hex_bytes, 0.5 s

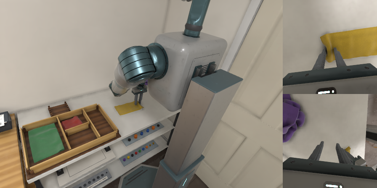R 170 734 1309, -2 94 -34, 15 -33 -93, 52. L 70 846 1104, -1 100 0, -85 -1 -53, 32. Base. Camera 855, 7 56 83, 99 -12 0

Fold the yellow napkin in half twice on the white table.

7FC7FD80280080080098680185872F800800800D0F800800800
